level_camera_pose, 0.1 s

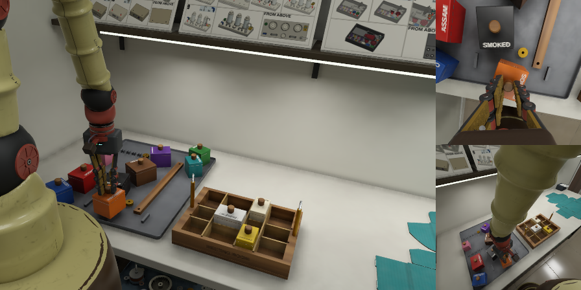R -286 577 844, 0 100 0, 100 0 -9, 19. Base. Camera 1545, 3 45 89, 100 -6 0
R429644461500600500600500491019 B500500500

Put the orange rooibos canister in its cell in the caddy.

R429633461500600500600500490000
